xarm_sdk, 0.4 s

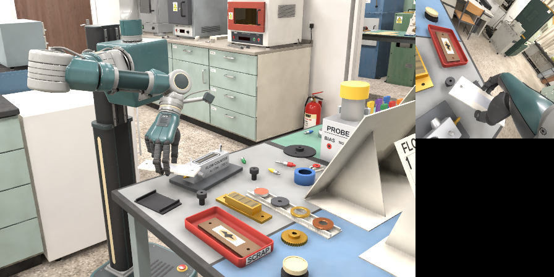R 428 -283 90, 0 0 -100, 29 -96 0, 47, tips 15 14 125, 23 76 126, 6 76 125, -10 42 57, -22 42 52. Base. Camera 1084 -1032 524, -54 77 -34, 82 57 -2
arm.set_servo_cartesian([428.4, -282.6, 90.4, -180.0, 0.3, 16.6])
arm.set_gripper_position(416)
arm.move_thumb(15.1, 14.4, 124.7)
arm.move_index(23.3, 76.4, 125.8)
arm.move_middle(5.9, 76.4, 125.2)
arm.move_ring(-9.9, 41.6, 56.9)
arm.move_little(-21.8, 41.7, 51.7)
base.move(0.0, 0.0, 0.0)

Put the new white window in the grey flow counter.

arm.set_servo_cartesian([433.9, -238.9, 118.2, -180.0, 0.0, 42.9])
arm.set_gripper_position(285)
arm.move_thumb(16.3, 32.9, 122.2)
arm.move_index(22.9, 67.4, 124.2)
arm.move_middle(6.4, 67.4, 123.1)
arm.move_ring(-10.5, 42.0, 56.5)
arm.move_little(-21.6, 41.6, 51.2)
